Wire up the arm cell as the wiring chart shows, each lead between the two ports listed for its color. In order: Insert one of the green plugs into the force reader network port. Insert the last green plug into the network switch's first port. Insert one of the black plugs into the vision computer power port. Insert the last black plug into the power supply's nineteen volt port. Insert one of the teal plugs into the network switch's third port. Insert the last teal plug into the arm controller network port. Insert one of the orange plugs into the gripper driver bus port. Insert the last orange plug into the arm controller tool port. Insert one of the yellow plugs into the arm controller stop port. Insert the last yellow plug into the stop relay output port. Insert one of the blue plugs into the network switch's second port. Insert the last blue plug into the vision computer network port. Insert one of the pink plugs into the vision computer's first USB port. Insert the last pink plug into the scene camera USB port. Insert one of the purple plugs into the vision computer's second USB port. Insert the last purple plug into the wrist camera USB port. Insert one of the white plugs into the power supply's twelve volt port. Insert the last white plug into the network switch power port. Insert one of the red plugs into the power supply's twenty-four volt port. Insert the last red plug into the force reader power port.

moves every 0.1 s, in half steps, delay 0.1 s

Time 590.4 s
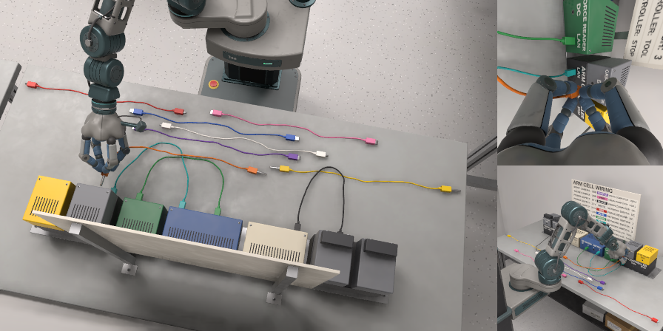C570 R404779344487571431421451463011t500479656i511500651m500510651r479500656e437685436

R499500488502500499500
R499500491
R499500491
R498500490
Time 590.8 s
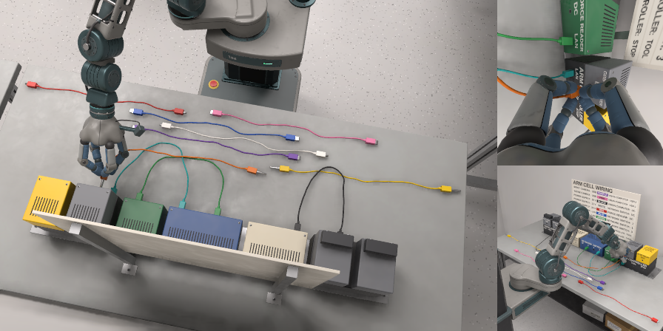C570 R404779342488572432421452463011t500479656i511500651m500510651r479500656e437685434

R499500491
R499500496
hold
hold
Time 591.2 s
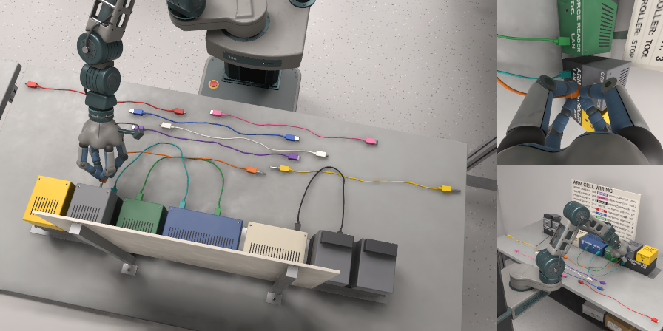C570 R404779340488572432421452463011t500479656i511500651m500510651r479500656e437686433

R500500493
R498500487
R499500484
R497498482t500510496i493500497m500494497r517500491
